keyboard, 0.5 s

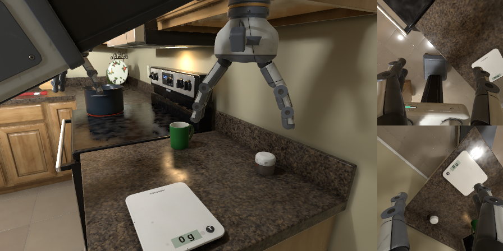R 86 99 359, 0 100 0, -95 0 32, 126, tips 0 -75 146, 12 74 147, -12 74 147. L -321 99 649, 0 100 0, 95 0 -32, 126, tips 0 75 145, 12 -74 147, -12 -74 147. Camera 371, 0 31 95, 100 0 0

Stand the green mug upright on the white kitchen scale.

R> a12 f7 w31 i3 e3 l2 x17 thumb 0 15 3 index 0 -12 2 middle 0 -12 2 L> a20 w17 q3
